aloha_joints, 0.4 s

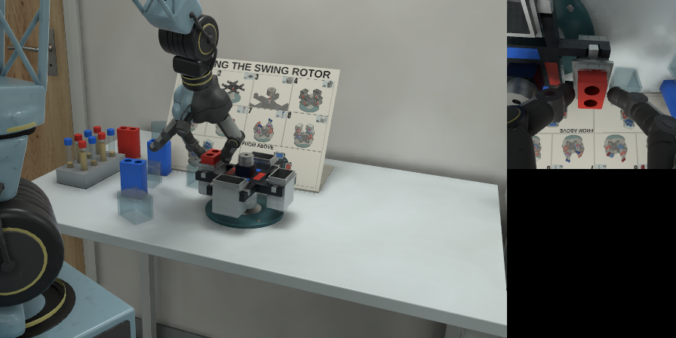R joints 23 2 37 131 5 24 -99, 574 142 123, 36 15 -92, -33 94 2, 37, tips 0 -32 176, 30 123 159, 0 29 178, -30 122 159. Torso joints 321. Base. Camera -213 -663 514, 70 61 -36, 67 -74 3
[0.395, 0.037, 0.645, 2.287, 0.083, 0.428, -1.727, 0.24, 0.000, -0.032, 0.176, 0.030, 0.123, 0.159, 0.000, 0.029, 0.178, -0.030, 0.122, 0.159, 0.321, 0.000, 0.000, 0.000]

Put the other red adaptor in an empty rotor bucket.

[0.398, 0.018, 0.643, 2.275, 0.106, 0.456, -1.746, 0.24, 0.000, -0.032, 0.176, 0.030, 0.125, 0.156, 0.000, 0.029, 0.178, -0.030, 0.126, 0.156, 0.321, 0.000, 0.000, 0.000]
